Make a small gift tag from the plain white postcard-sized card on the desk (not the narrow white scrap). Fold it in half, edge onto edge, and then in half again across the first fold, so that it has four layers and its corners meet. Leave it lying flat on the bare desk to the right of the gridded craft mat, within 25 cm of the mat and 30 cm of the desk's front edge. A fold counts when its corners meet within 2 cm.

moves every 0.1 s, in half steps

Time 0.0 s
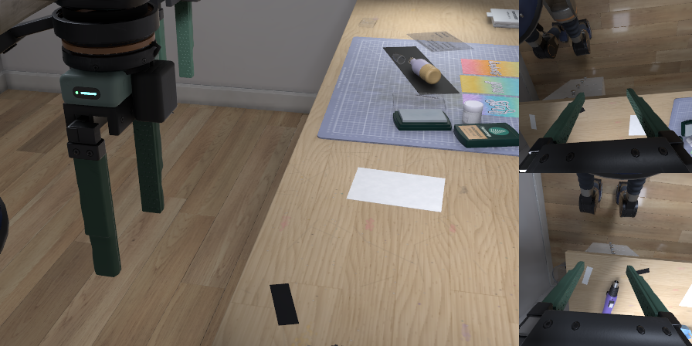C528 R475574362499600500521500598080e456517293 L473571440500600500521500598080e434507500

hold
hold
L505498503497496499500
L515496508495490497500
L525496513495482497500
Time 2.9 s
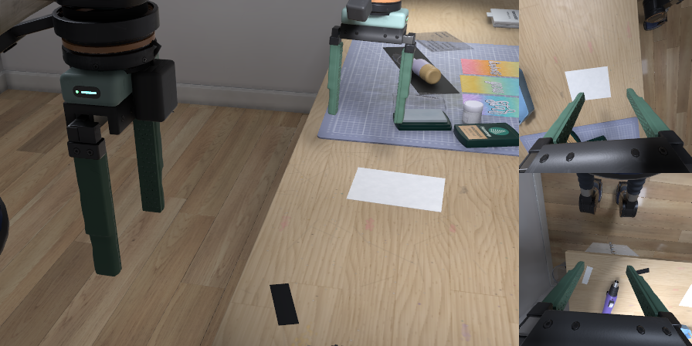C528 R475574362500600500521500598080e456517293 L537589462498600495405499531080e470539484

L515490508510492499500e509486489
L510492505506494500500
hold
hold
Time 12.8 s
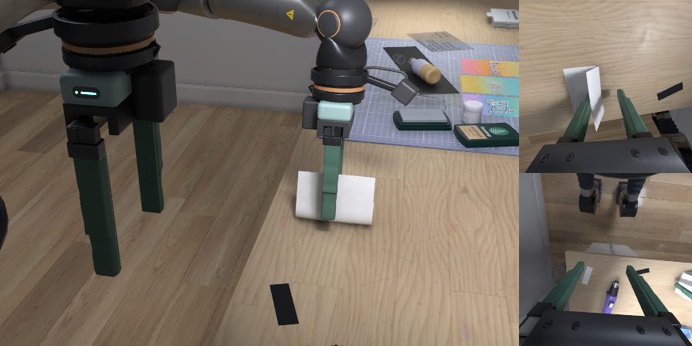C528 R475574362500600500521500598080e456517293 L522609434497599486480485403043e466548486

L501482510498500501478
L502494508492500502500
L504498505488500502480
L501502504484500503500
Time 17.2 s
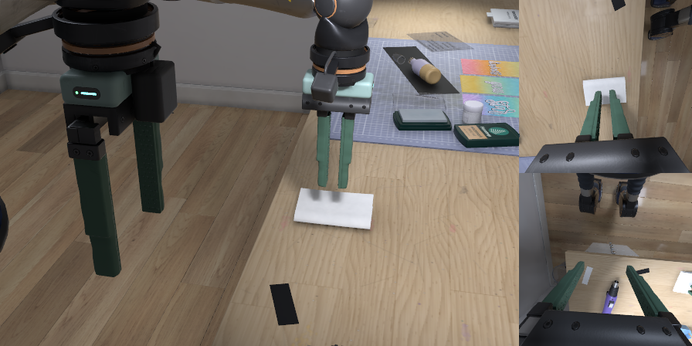C528 R475574362500600500521500598080e456517293 L523603438501600500402500521014e468544485

hold
L500502500
L499516492
L499532484
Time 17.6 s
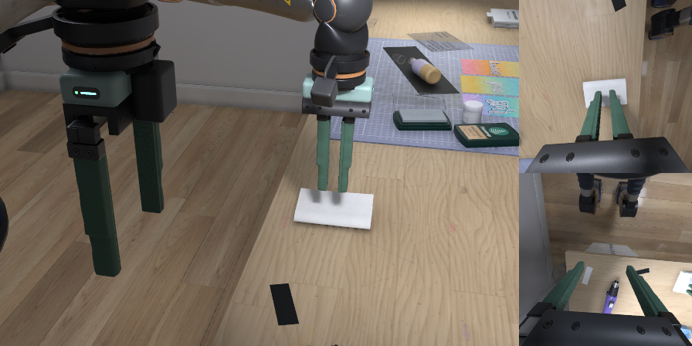C528 R475574362500600500521500598080e456517293 L523605437501600500402500521014e469544485

L498538482
L501538483498502501500
L501536491
L500534500500500500500
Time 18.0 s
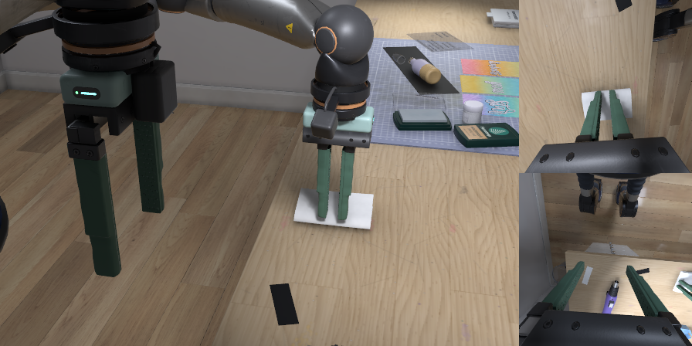C528 R475574362500600500521500598080e456517293 L523613434500600500402500521014e470547483

L499538504
L501540504
L500528500
L498526501
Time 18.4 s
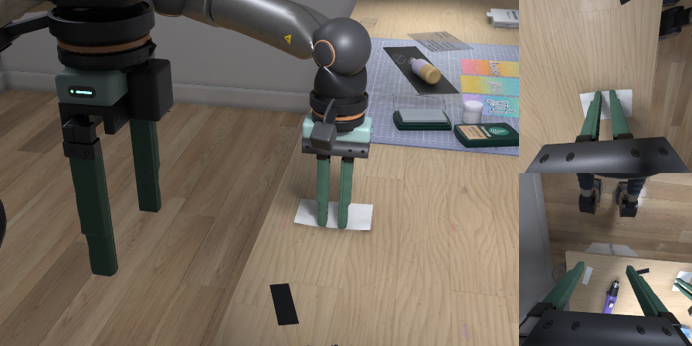C528 R475573362500600500521500598080e456517293 L523616434501600500402501521014e470549482

L498514501
L498502501
L498492501
L499484498500500500517
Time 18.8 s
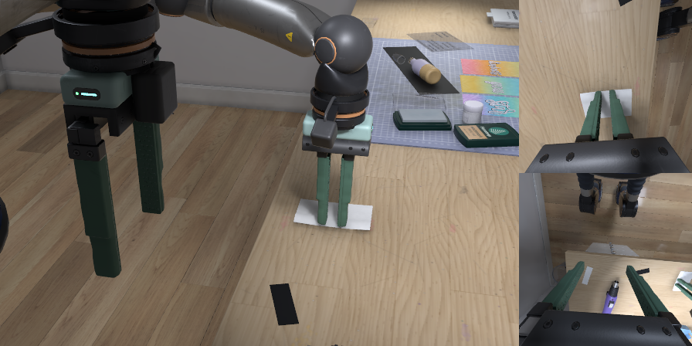C528 R475574362499600500521500598080e456517293 L523615434500600500402500521015e470548482

L499484498
L500486500500500500529
L501490502
L500496500
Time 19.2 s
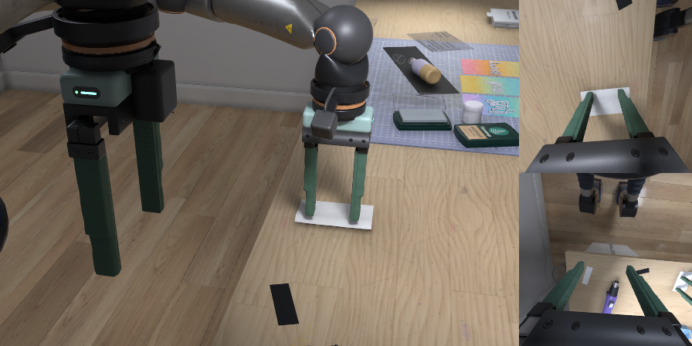C528 R475574362500600500521500598080e456517293 L523612434500600500402500521046e470547483

hold
L500502500500500500518
L500504500
L500506500
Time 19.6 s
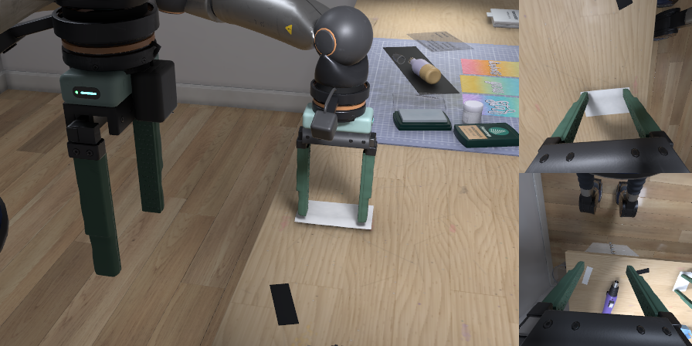C528 R475574362500600500521500598080e456517293 L523613434500600500402500521066e470547483

L500514500
L500522500
L500524500
L500524500
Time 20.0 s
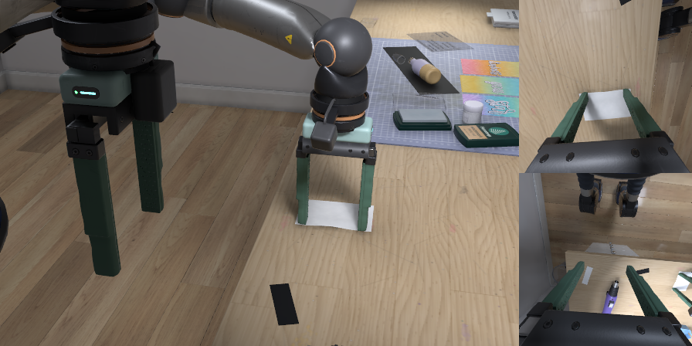C528 R475574362500600500521500598080e456517293 L523616434501600500402501521066e470549482

L498520501
hold
L498510501
L498500501
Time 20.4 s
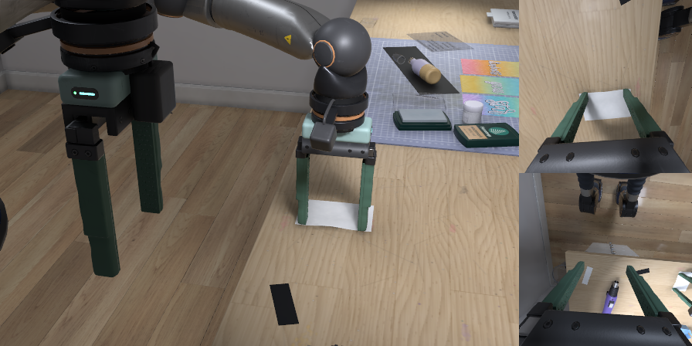C528 R475574362500600500521500598080e456517293 L523616434501600500402501521066e470549482

L499492498
L497484499
L493480504
L490478514499500503504
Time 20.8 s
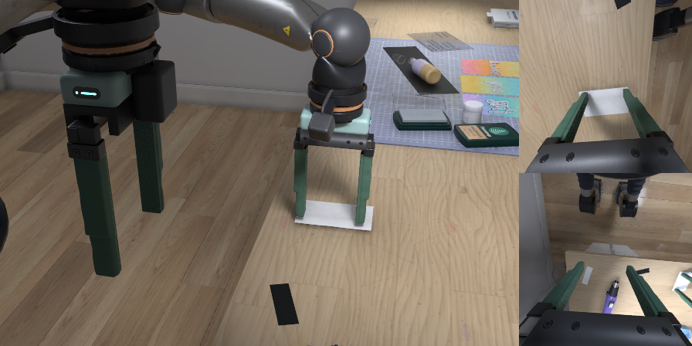C528 R475574362500600500521500598080e456517293 L522613435500600500402500521066e469548483

L485480524
L479484532501500502505
L479490532
L483494525
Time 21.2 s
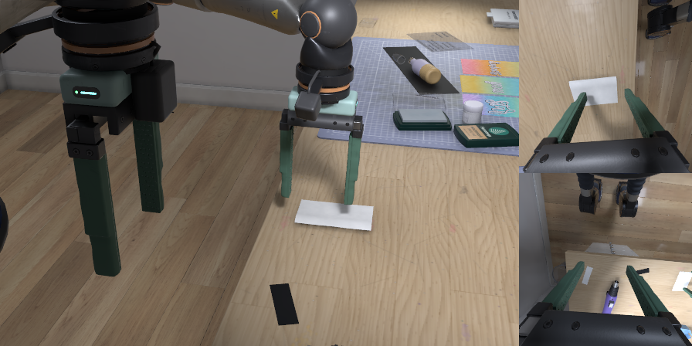C528 R475574362500600500521500598080e456517293 L518610441499600500402499521072e465546488

L490498514
L496500506
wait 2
L500500500
hold
L500502500
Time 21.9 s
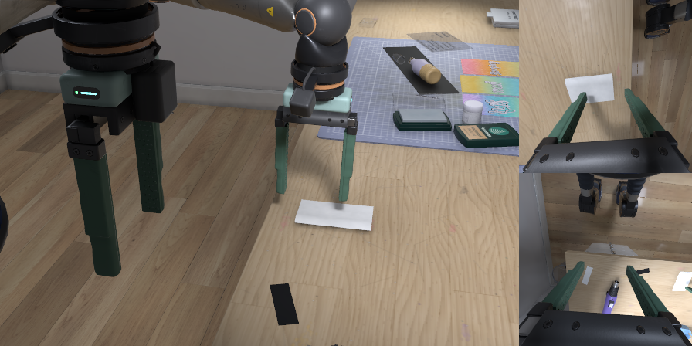C528 R475574362500600500521500598080e456517293 L517609442499600500402499521072e463545489

L499518498
L497536499501498502500
L497538499
L500530500
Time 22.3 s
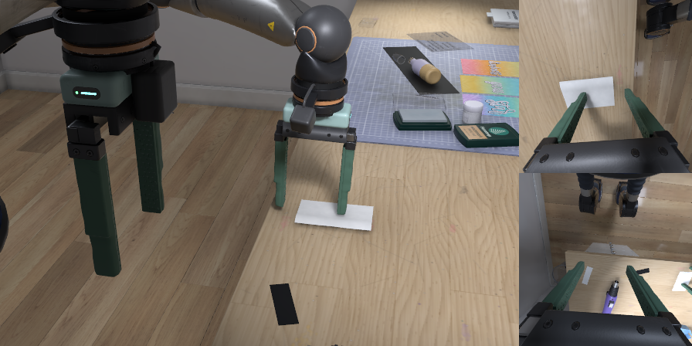C528 R475574362500600500521500598080e456517293 L516615442498600500402498520072e464547489

L502516499
L497512505
L494510519
L488510540
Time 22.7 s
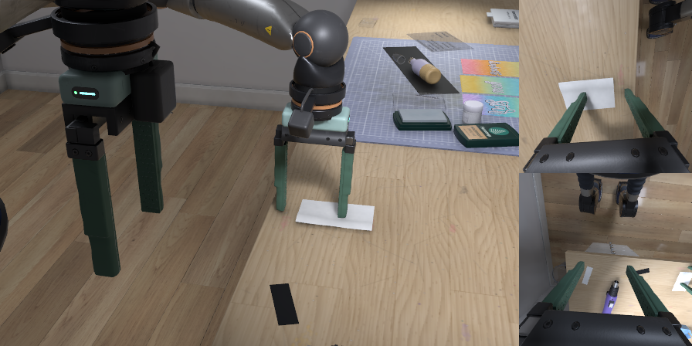C528 R475574362500600500521500598080e456517293 L517616442499600500402499521072e463547490

L482510561
L479510570501500504500
L477510579
L475508584
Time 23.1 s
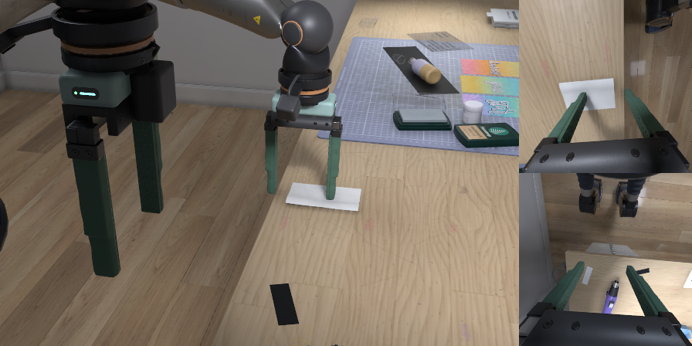C528 R475574362500600500521500598080e456517293 L514616454500600499402500521072e455545496

L473508586
L473508586
L476508581
L476508575
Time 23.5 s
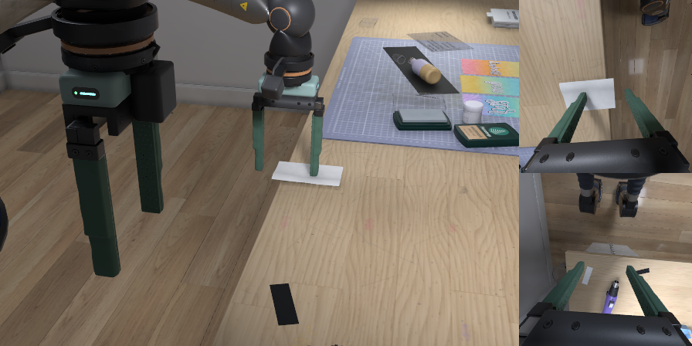C528 R475574362500600500521500598080e456517293 L509616471500600500402500521072e445541502

L481508563
L484508549
L489508531
L493508517
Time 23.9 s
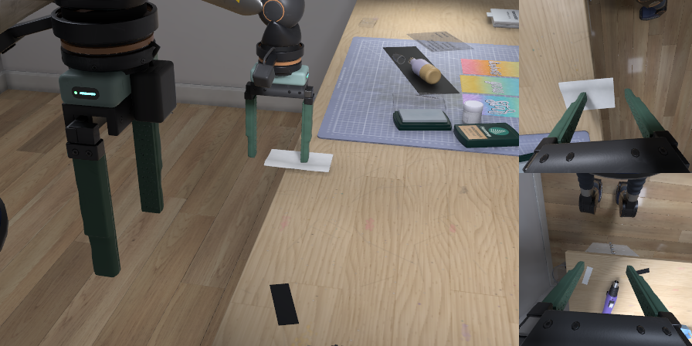C528 R475574362500600500521500598080e456517293 L506616483499600499402500521072e440539504

L494508508
hold
hold
L496512506498500488500
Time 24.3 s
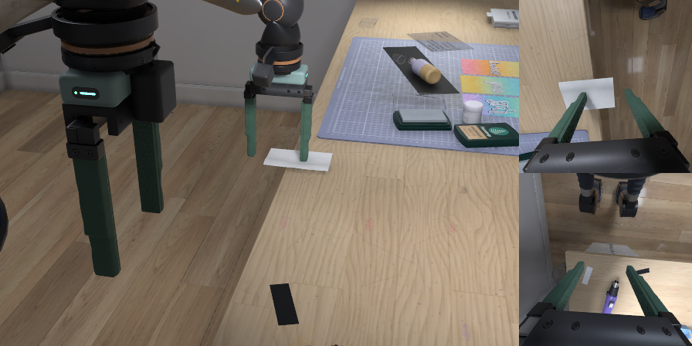C528 R475574362500600500521500598080e456517293 L506617483501600499402501521071e440539504

L498516507495500472500
L498522507493498458500
L502524506492498448494e424470518
L504524505490500442500
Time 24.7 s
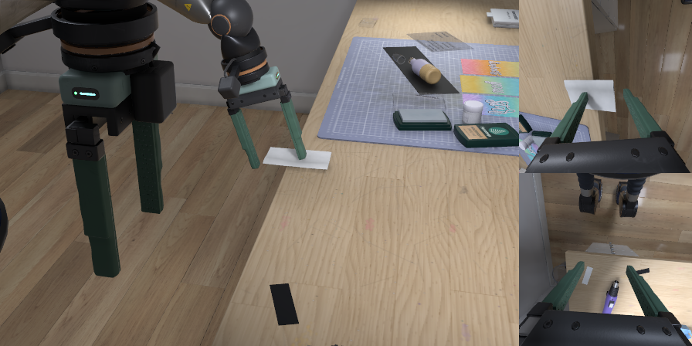C528 R475574362500600500521500598080e456517293 L507619484536593493409536519066e426533507

L508522504490500444491
L507516502491500454500
L504514499491500467500e478512503
L504512499493500473491e472530503
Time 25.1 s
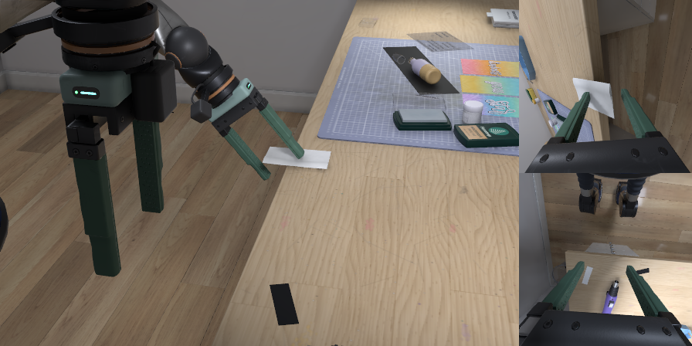C528 R475574362500600500521500598080e456517293 L510621483565575486427566515055e417531508

L503510497495500478500
L501510496496500489492
L501508496
L500508500502500508495
